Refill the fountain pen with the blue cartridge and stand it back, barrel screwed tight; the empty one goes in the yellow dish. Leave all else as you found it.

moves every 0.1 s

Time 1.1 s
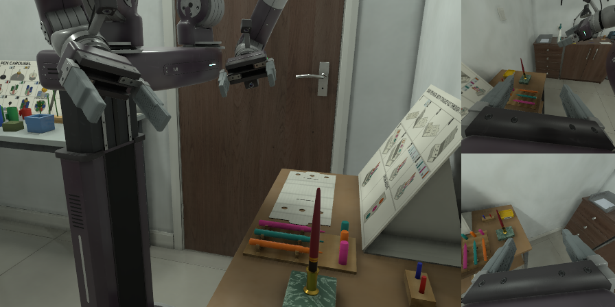C517 R466526370558550436441472425094e429429396 L506523450494529404404524513094e530442497

R500499501 L500499501
R503500500499497503500 L504500498499503492500
R509501500497492507497 L509501493496507480495
R516501500495488510500 L514501488494511468500
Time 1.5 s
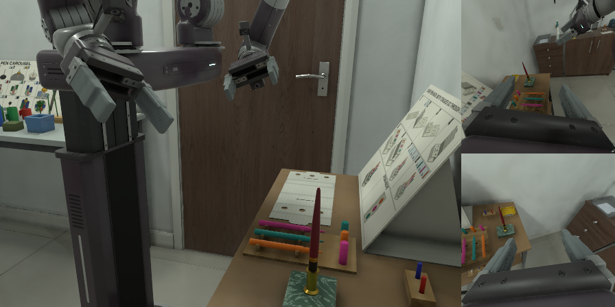C517 R469526370560552439449465421091e431428396 L508524447493527404412544519089e530443496

R520502499493484513500 L518502485493514458500
R522503499492482515500 L519503485491516453500
R522502499491482516497 L518503485490515452495
R521502500491483515500 L517503485490514452500
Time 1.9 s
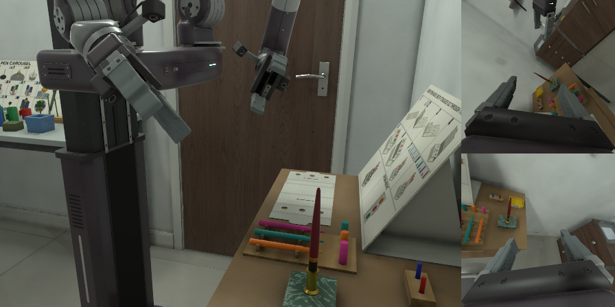C517 R478528369562559448482446418088e441425398 L517525440487520403469592523084e529445495

R521503500491483515500e520495502 L516504486489513451497
R520504500490483515500e519496499 L515504486488512451500
R520505500489483515496 L513504486488512452497
R520504500489483514500 L512505487488511452500
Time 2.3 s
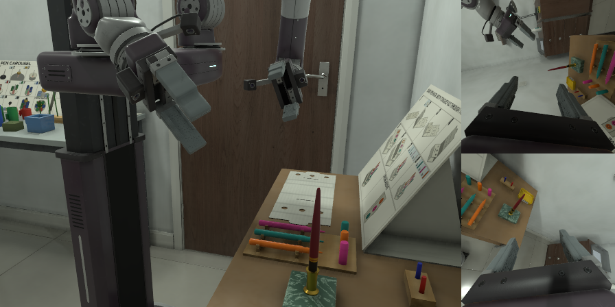C517 R488531368560566454518433428084e450423399 L523527433481514403546589504078e529451493

R519504501490483514500 L511505488487511452497
R518505502490483514500 L510506489486510452500
R518506502489482514495 L509506489485509452497
R517507501489482514500 L508506489484509452500
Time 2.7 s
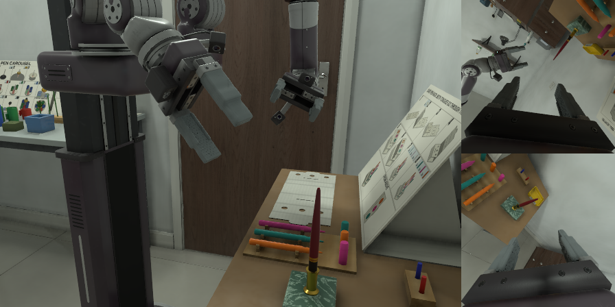C517 R496534368557571459550431449079e457423402 L528530427474509404592532478072e530458491

R516507502489483514500 L506507490484508452497
R516507503489483514500 L506508490483507452500
R515508503490482514495 L505508491482507452497
R514509503490481514500 L503508491482507452500
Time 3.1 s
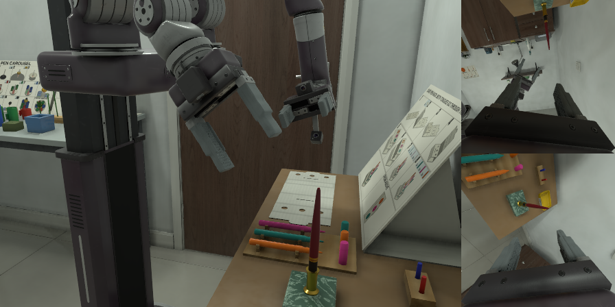C517 R503538369551577462576439478074e463425403 L531534422467505406583455469066e530466489

R513509504490481513500 L502508491481507453497
R511510505490481513500 L501509492480507453500
R510511505491481513495 L500510493479506453500
R510511506492481513500 L499510493478506454500
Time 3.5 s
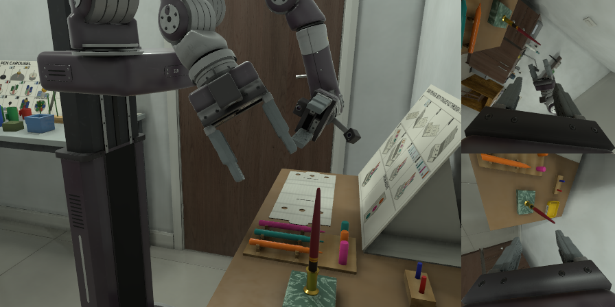C517 R509544370546581464589455511069e469428404 L531538418459502409526405486063e530475488

R508511507492481513500 L499510494477506455495
R506512507492480513500 L497511495477506455500
R505513508493479512495 L496511495476505455497
R504513508493479512500 L495512495474505455500
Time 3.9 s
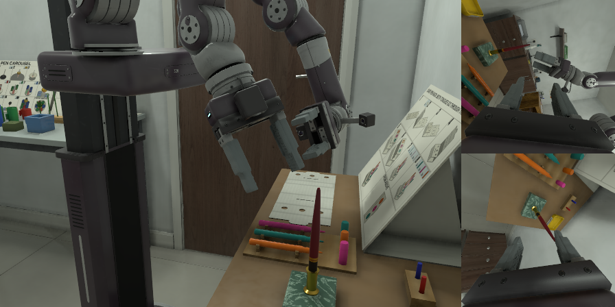C517 R512550373540586468587475543064e474431404 L530544415451500413458412523055e529484486

R502514508494479512500 L494512495473506456497
R501514510495479511500 L493512496473506457500
R500514510495478511496 L492513496472505457500
R499513509495480510500 L492512497474504462500
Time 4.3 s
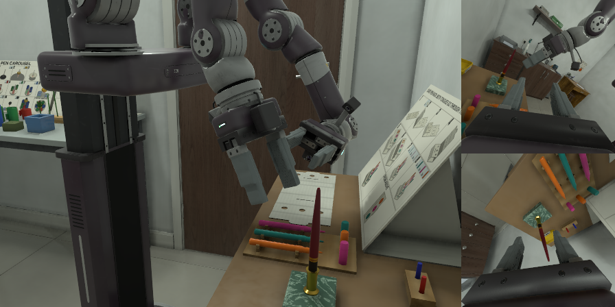C517 R512557377534590473570494571060e478435403 L527550413443500418421471554052e526495486

R498510508496484508500 L492509499479504470500
R498506506498490504500 L495505500487503481500
R499502503500496501500 L498502500495501492497e503499497
L499500501499500498497
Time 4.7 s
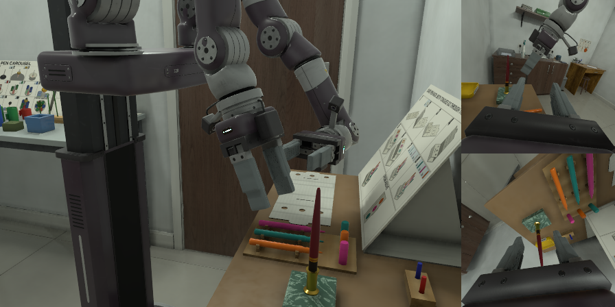C517 R512559379533591476560500580060e480438403 L526552412441500420420500559049e525499485

R499499501500500500500 L499499501500500500497
hold
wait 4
R499498501 L499498502
hold
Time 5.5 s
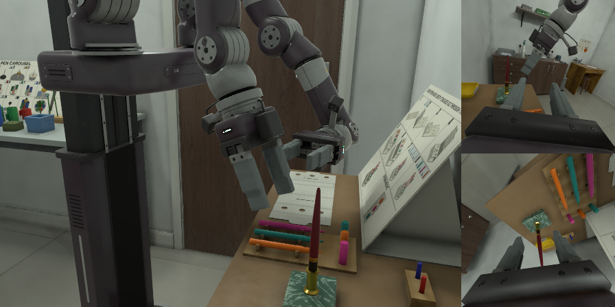C517 R512559379533591476560500580060e480437403 L526552412440500420420500560049e526499485

Re498500504
hold
R499499502
R500501500501500502493
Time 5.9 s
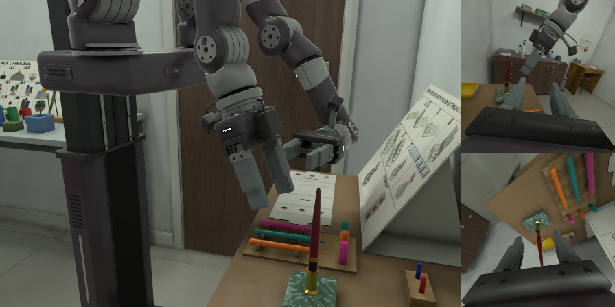C517 R512559379533591476560500580060e480437403 L526552412440500420420500560049e526498485

R507507494505501507500
R514512488509501511486
R517513486510500513500
R515512487510500513492
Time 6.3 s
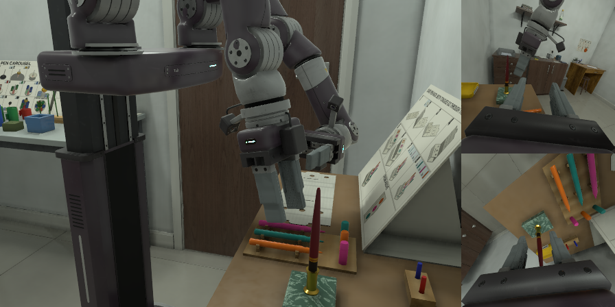C517 R517564374518597486561500579046e486442399 L526552412441500420420500559049e526498485

R513509488508500511500
R513506489507501509492
R513505491506501507500
R511503493505500506500
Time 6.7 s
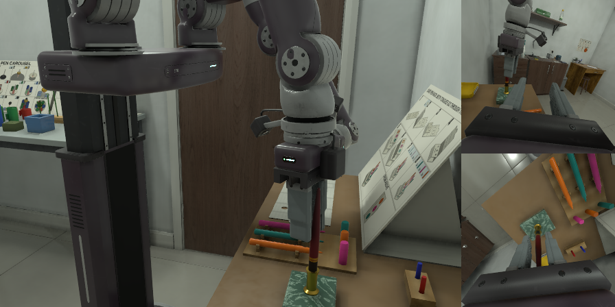C517 R523568368503600498562500579030e492450393 L526552412441500420420500559049e526498485

R506501496
hold
hold
R499499501500500500496
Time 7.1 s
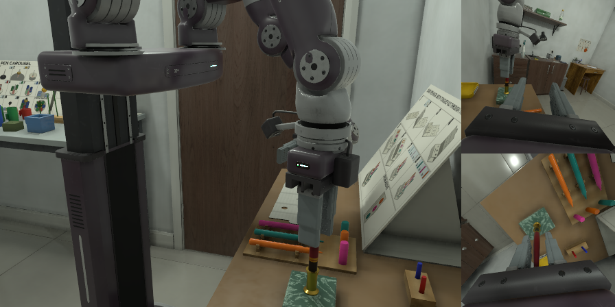C517 R525569367500600500562500579030e493452392 L526552412440500420420500560049e526498485

R499499500
R498499499
hold
hold
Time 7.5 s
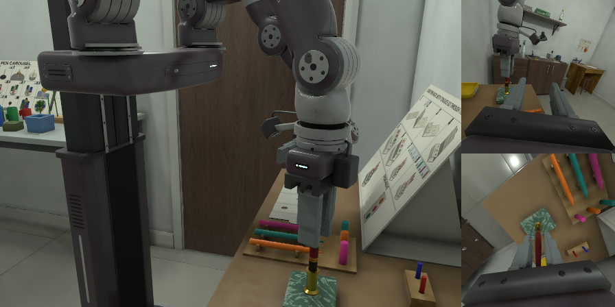C517 R524569367500600500562500579026e493453392 L526552412440500420420500560049e526498485

R499499501499500500474
hold
hold
hold
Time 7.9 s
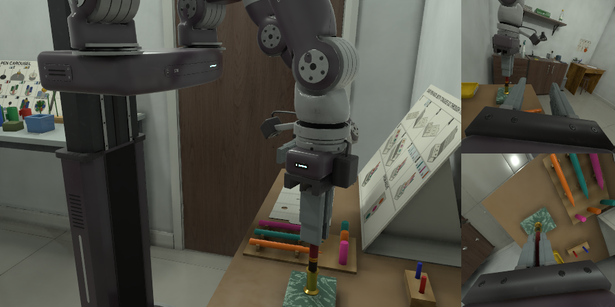C517 R524569367500600500562501579011e493453392 L526552412440500420420500560049e526498485

R500497501
R499486501
R499474502
R499469504
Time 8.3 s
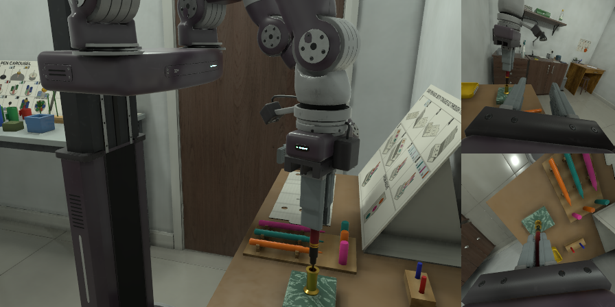C517 R524561367500600499562501579011e492448393 L526552412440500420420500560049e526498485

R499470507500502500500
R497474515501507500500
R497479523501511500500
R497482531501514500500
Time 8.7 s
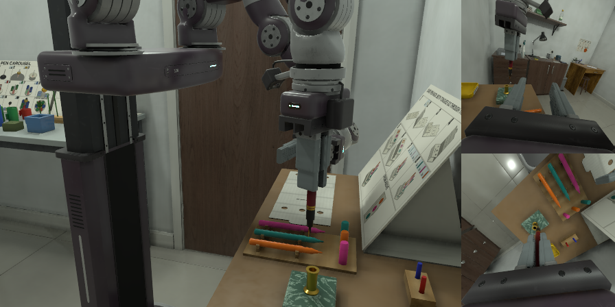C517 R524551374500600500571500570011e488438399 L526552412440500420420500560049e526498485

R496485536501516500500
R495486538501517500500
R495486539501517501500
R495486539501517501500
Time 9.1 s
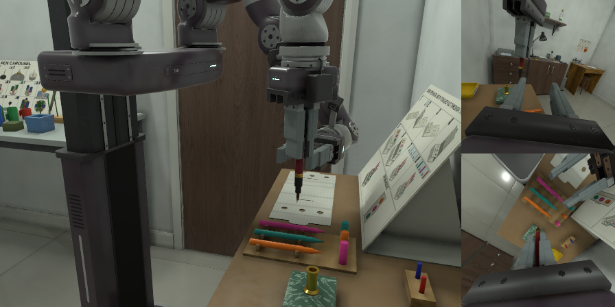C517 R522545390500600499587500550011e486430409 L526552412440500420420500560049e526498485

R496486538501517500500
R497488537501515500500
R500490534501513500500
R504494530501509500500
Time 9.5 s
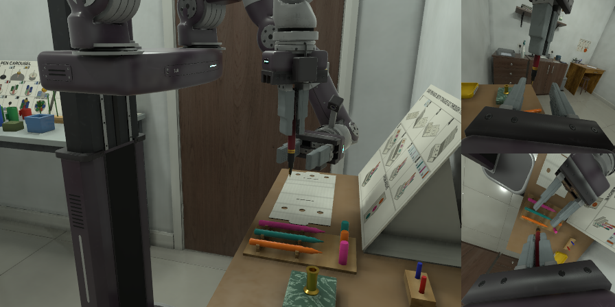C517 R522540405500600499595500530011e483424418 L526552412440500420420500560049e526498485

R508497526501505500500
R512500523
R513501520
R508500513
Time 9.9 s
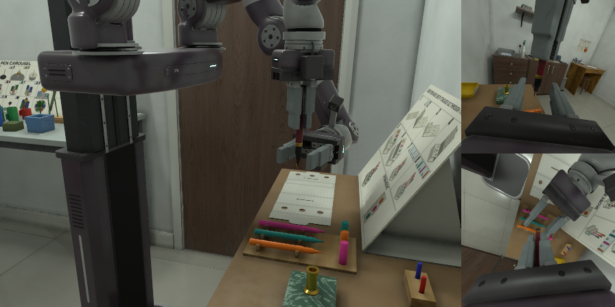C517 R527540414500600500596501527011e486425424 L526552412440500420420500560049e526498485

hold
hold
hold
hold
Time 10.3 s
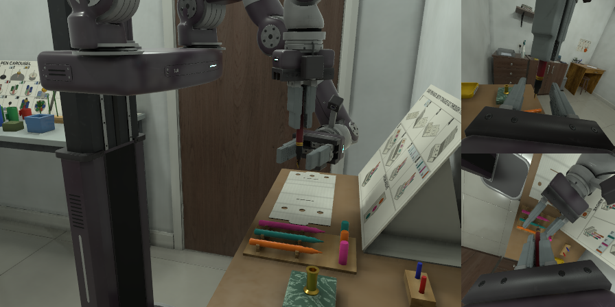C517 R527540415500600500596500527011e486425424 L526552412440500420420500560049e526498485

hold
L502495502500500500478
L504492503500500500475
L502493503
L500496502
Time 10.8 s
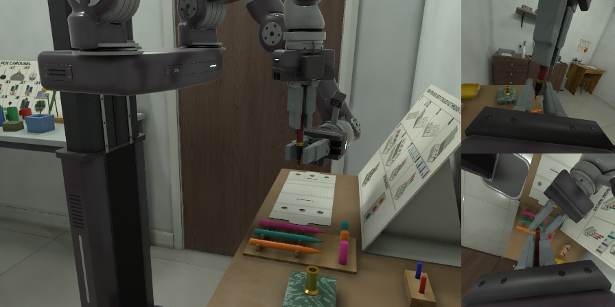C517 R527540415500600500596500527011e486425424 L527550413441500420420500559024e526497485

hold
hold
L499499500500500500476
hold
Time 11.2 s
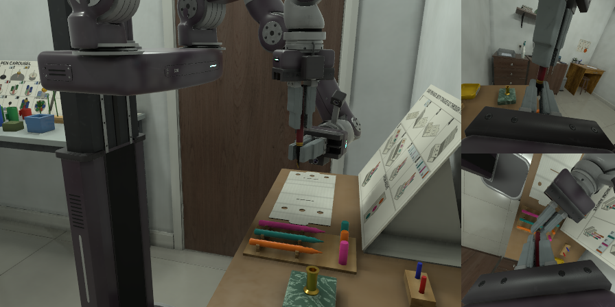C517 R527540415500600500596500527011e486425424 L527549413441500420420500559011e526496485

hold
hold
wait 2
R499499500500478500500
R499499500500456500500
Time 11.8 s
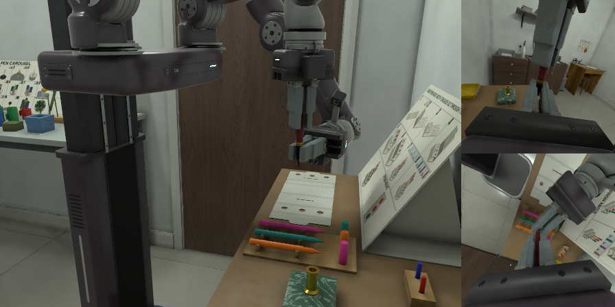C517 R527540415500600500591500541011e486425424 L527549413441500420420500559011e526496485

R499499501499449500500
R500499501499449500500
R500499501500448500500
R499499501500449499500
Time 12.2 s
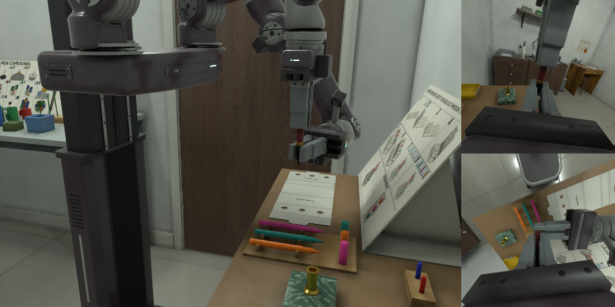C517 R527540415499600500535500594011e486425424 L527549413441500420420500559011e526497485

R499499500499449499500
R499499500499448500500
R500499501499448500500
R500499501499448500500
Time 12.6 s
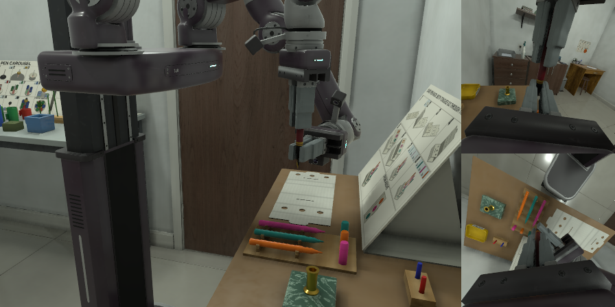C517 R527540415500600500457500590011e486425424 L527549413441500420420500559011e526497485

R499499501499449499500
R499499501499449499500
R499499501499448500500
R499499501499447500500
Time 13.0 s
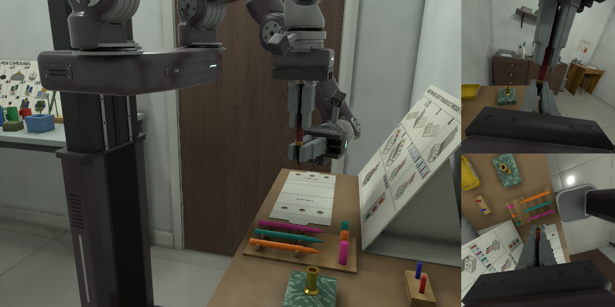C517 R527540415500600500405500532011e486425424 L527549413440500420420500560011e526497485

R499499501500448499500
R499499501500448499500
R499499501499449500500
R499499501499448500500
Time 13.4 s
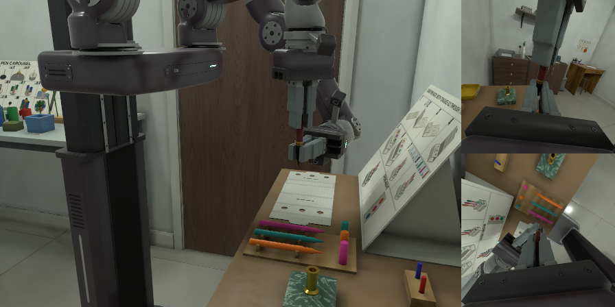C517 R527540415499600500411499454011e486425424 L527549413440500420420500560011e526497485

R499499501500448499500
R499499501500452499515
R499499501499471499509
hold
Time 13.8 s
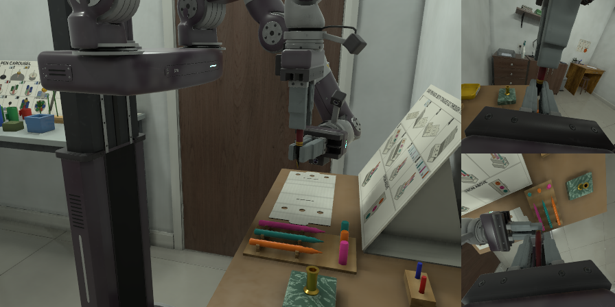C517 R527540415500600500458500409020e486425424 L527549413440500420420500560011e526496485

R499499500500499500500
hold
hold
R499500501
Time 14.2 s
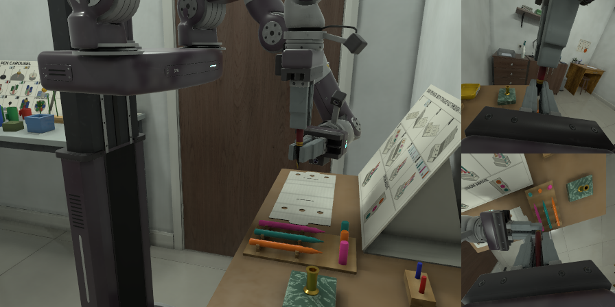C517 R527540414500600500459500409020e486425424 L527549413441500420420500559011e526496485

hold
hold
R499499501500523500500
R499499500501546500500
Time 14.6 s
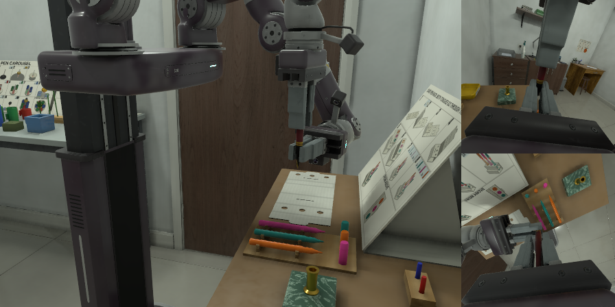C517 R527540415500600500438500422020e486425424 L527549413440500420420500560011e526496485

R499499500501553500500
R499499501500554500500
R499499501500555500500
R499499501500554500500
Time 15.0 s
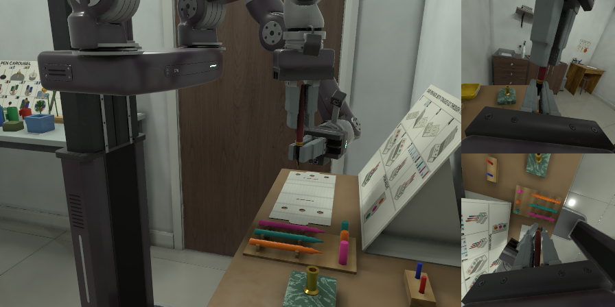C517 R527540415500600500400500494020e486425424 L527549413440500420420500560011e526496485

R499499500500553500500
R500500500501554500500
R500500501501555500500
R499499501501554500500
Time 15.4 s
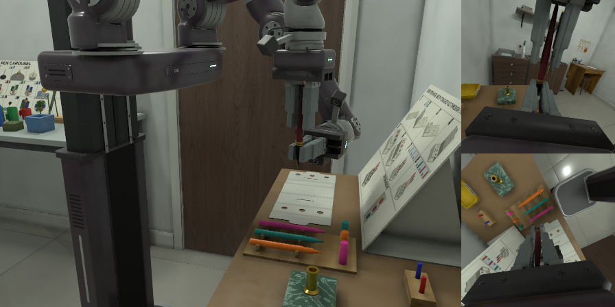C517 R527540415500600500429500570020e486425424 L527549413441500420420500559011e526496485

R499499501500554500500
R499499500500554500500
R499499500501554500500
R499499501501554500500
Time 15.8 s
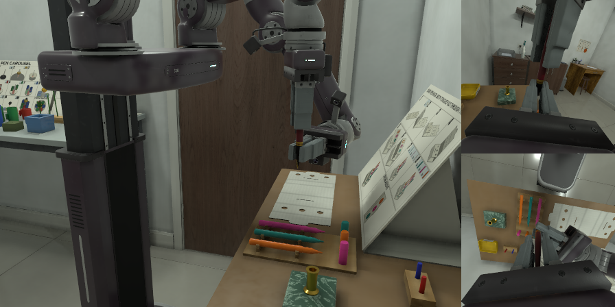C517 R527540415500600500504500600020e486425424 L527549413441500420420500559011e526496485

R499499501501554500500
R499499501501554500500
R499499500501554500500
R499500500500554500500
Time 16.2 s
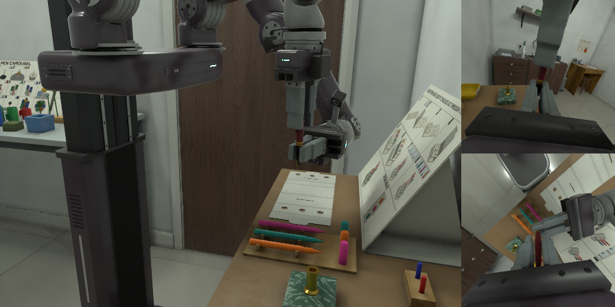C517 R527540414500600500577500564020e486425424 L527549413441500420420500559011e526496485

R499500501500553500500
R500499501501553500500
R500499501501554500500
R499499501500555500500
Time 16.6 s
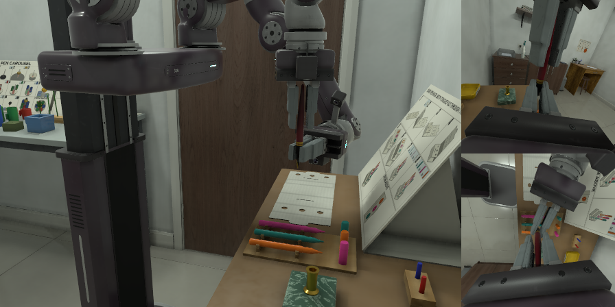C517 R527540415500600500599500485020e487425424 L527549413441500420420500559011e526496485

R498499501500554500500
R499499500501553500500
R499500500501553500500
R499500501500554500500
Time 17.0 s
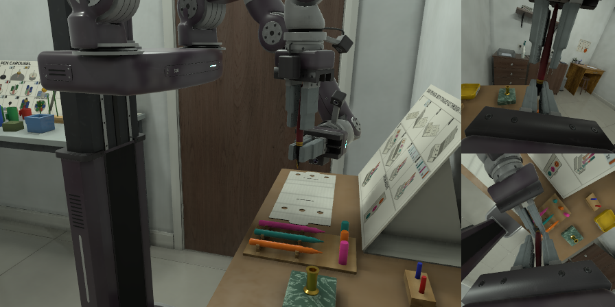C517 R527540415500600500555500417020e487425424 L527549413441500420420500559011e526496485

R499499501500554500500
R499499501500549500500
R499499500500531500500
hold
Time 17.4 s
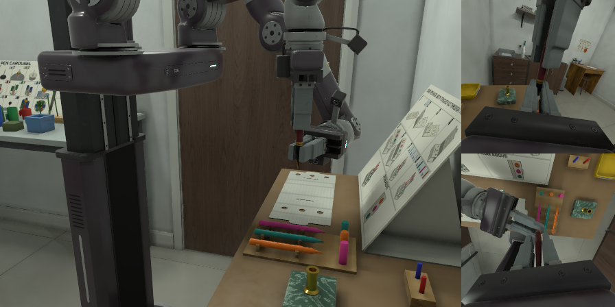C517 R527540415500600500500500400020e487425424 L527549413441500420420500559011e526496485

hold
R499499501500500500480
hold
hold
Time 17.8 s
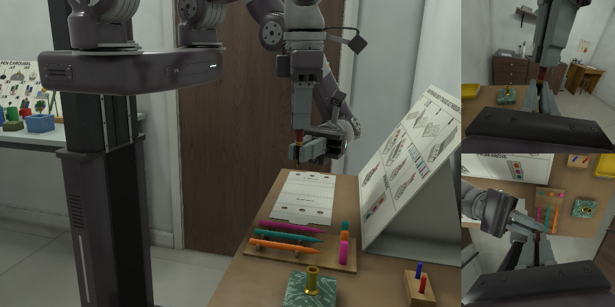C517 R527540415500600500500500400011e487425424 L527549413440500420420500560011e526496485

hold
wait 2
R499500501499477500500
R499500501499453500500
R499499501500446500500
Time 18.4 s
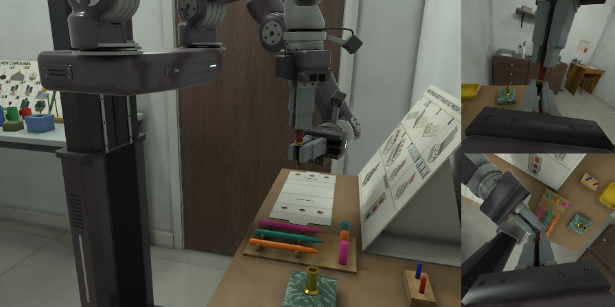C517 R527540415500600500545500411011e487425424 L527549413440500420420500560011e526497485

R499499500500447500500
R499499500500447500500
R499499501499446499500
R499500501499446499500
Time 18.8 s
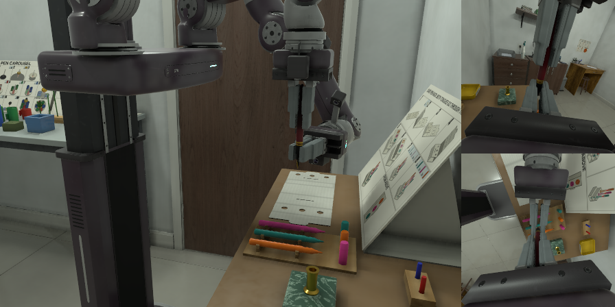C517 R527540415500600500596500473011e487425424 L527549413440500420420501560011e526496485

R499499501499446500500
R499499500499446500500
R499500500500446500500
R499500501500445500500
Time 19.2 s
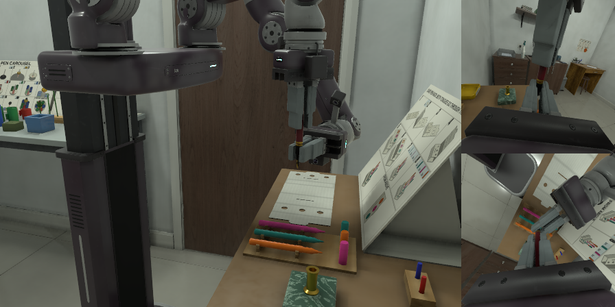C517 R527540415499600500585500553011e487425424 L527550413440500420420500560011e526496485

R499499501499446499500
R499499501499447499500
R499499501499446500500
R499499501500446500500
